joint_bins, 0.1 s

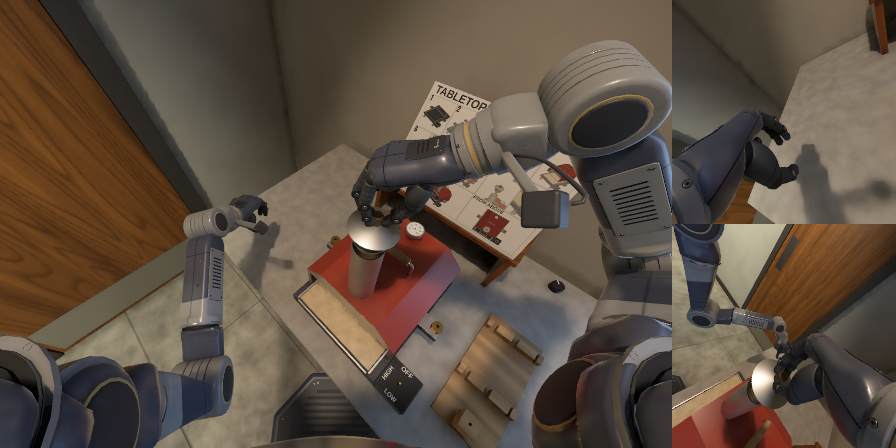R joints 46 79 -47 121 102 -85 2, 336 -60 473, 4 17 -98, 27 95 18, 9, tips 15 33 125, 24 55 125, 6 58 125, -10 43 56, -22 42 51. L joints 18 16 -9 87 19 -56 -22, 578 232 143, 21 -4 -98, -96 17 -21, 39, tips 15 -20 124, 24 -74 125, 6 -74 125, -10 -41 66, -21 -39 59. Torso joints 650. Base. Head 0 53. Camera 107 0 763, 59 0 -80, 0 -100 0

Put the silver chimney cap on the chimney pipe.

127 130 127 128 126 128 129 0 128 128 128 128 128 128 128 128 128 128 128 128 128 128 128 128 128 128 128 128 128 128 104 128 128 128 128 128 128 128 128 128 128 128 128 128 128 128 128 128 128 128 128 128
